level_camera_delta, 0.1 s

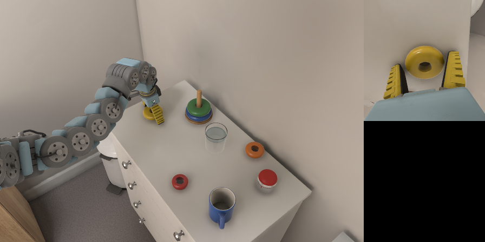R -135 947 895, 9 99 5, -52 0 86, 92. Base. Camera 948, -1 74 67, 100 2 0

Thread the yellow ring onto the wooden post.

R501499500500500500484 B500500500
